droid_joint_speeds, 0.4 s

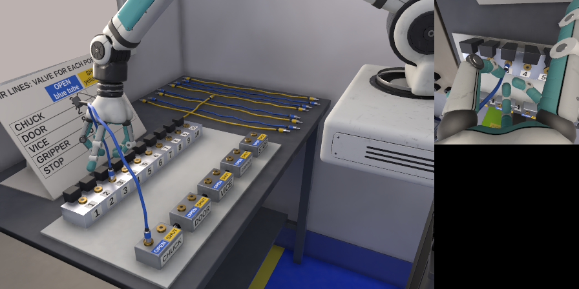R joints -10 55 80 17 44 136, 677 160 972, 0 21 -98, -76 -64 -14, 21, tips 0 -18 132, 112 -37 130, 11 15 132, -11 15 133, -111 -36 131. Torso joints 840. Base. Camera 56 757 1442, 42 -77 -47, -88 -47 -1

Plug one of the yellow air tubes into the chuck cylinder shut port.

[-0.25, -0.19, -0.26, -1.31, 0.63, 0.98, 0.87, 0.000, 0.000, 0.000, 0.000, 0.000, 0.000, 0.000, 0.000, 0.000, 0.000, 0.000, 0.000, 0.000, 0.000, 0.000, 0.000, 0.000, 0.000, 0.000]
